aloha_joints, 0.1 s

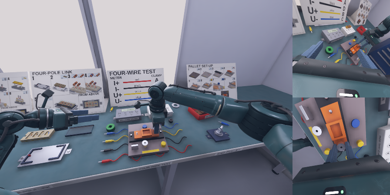R joints 88 7 -88 78 87 -91 146, 476 30 66, 0 0 -100, 97 26 0, 25. L joints -10 44 34 130 -93 69 -4, 415 312 164, 72 -56 -40, -48 -83 28, 110. Torso joints 244. Base. Camera 118 15 455, 85 14 -51, 17 -99 0
[-0.170, 0.760, 0.601, 2.269, -1.631, 1.210, -0.077, 1.00, 1.535, 0.124, -1.540, 1.369, 1.527, -1.589, 2.550, 0.23, 0.244, 0.000, 0.000, 0.000]

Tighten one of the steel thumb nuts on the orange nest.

[-0.170, 0.759, 0.601, 2.269, -1.631, 1.209, -0.079, 1.00, 1.530, 0.129, -1.534, 1.377, 1.516, -1.583, 2.655, 0.00, 0.245, 0.000, 0.000, 0.000]
